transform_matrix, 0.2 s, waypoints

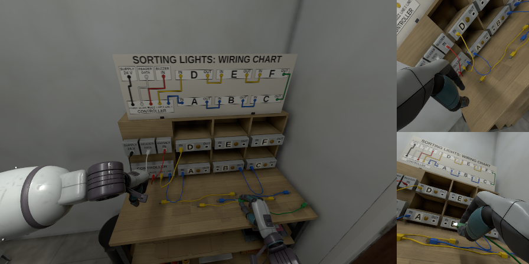R 593 -207 89, 81 32 -50, 56 -14 82, 0, tips 21 43 153, 24 71 155, 9 56 79. L 543 237 184, 3 18 -98, -99 14 0, 11, tips 22 -36 153, 24 -80 155, 9 -55 93. Base. Head 0 29. Camera 156 -1 695, 88 0 -48, 0 -100 0
right matrix: -0.190 0.557 0.809 0.593 0.939 -0.137 0.315 -0.207 0.287 0.819 -0.497 0.089; gripper: 0.000; thumb: 0.021 0.043 0.153; index: 0.024 0.071 0.155; middle: 0.009 0.056 0.079
left matrix: -0.137 -0.990 0.028 0.543 -0.974 0.140 0.177 0.237 -0.179 -0.003 -0.984 0.184; gripper: 0.011; thumb: 0.022 -0.036 0.153; index: 0.024 -0.080 0.155; middle: 0.009 -0.055 0.093
base: 0.000 0.000 0.000
head: -0.001 0.501

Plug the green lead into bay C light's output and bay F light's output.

right matrix: -0.222 0.453 0.864 0.594 0.946 -0.115 0.304 -0.208 0.237 0.884 -0.403 0.094; gripper: 0.001; thumb: 0.024 0.061 0.147; index: 0.027 0.052 0.148
left matrix: -0.142 -0.990 0.029 0.543 -0.974 0.144 0.174 0.237 -0.177 -0.003 -0.984 0.184; index: 0.023 -0.079 0.155
